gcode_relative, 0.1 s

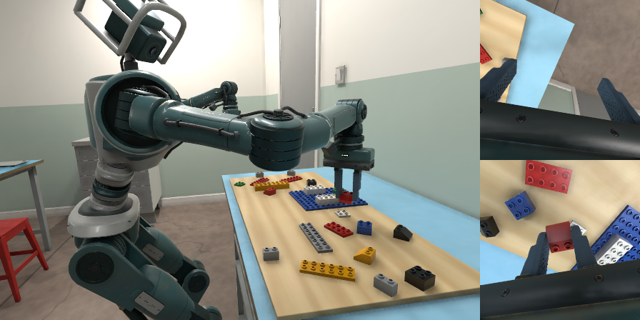R 528 -303 84, 0 -1 -100, -55 83 -1, 31. L 399 319 182, 0 0 -100, 0 100 0, 110. Base. Camera 80 -852 325, 28 94 -21, 95 -30 -5

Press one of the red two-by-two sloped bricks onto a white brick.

T1 G91 G1 X-5.8 Y21.2 Z-1.5 A-0.2 B-0.1 C-7.2 S0.0
